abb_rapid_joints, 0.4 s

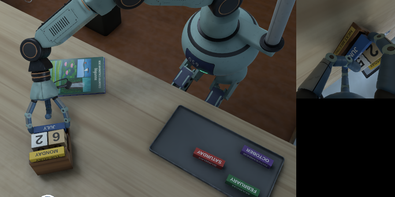R joints 27 53 60 55 60 -112, 656 -169 37, 41 51 -75, 42 62 66, 83, tips 0 23 108, 56 29 148, -56 29 148. Torso joints 155. Base. Camera 849 446 967, -43 -39 -82, -67 75 0
MoveAbsJ [27.1,53.2,60.3,55.0,60.1,-111.8], vmax, fine, tool0;
g_MoveTo 83.3;
Set_thumb [0.0,23.4,108.3];
Set_index [55.6,28.8,148.5];
Set_middle [-55.7,29.3,148.3];
Set_torso [155.0];
Set_base [0.0,0.0,0.0];

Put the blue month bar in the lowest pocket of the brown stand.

MoveAbsJ [26.8,53.4,60.9,55.4,59.4,-112.3], vmax, fine, tool0;
g_MoveTo 68.5;
Set_thumb [0.0,23.4,108.4];
Set_index [43.7,27.0,149.4];
Set_middle [-44.0,27.7,149.3];
Set_base [-0.2,0.0,0.0];
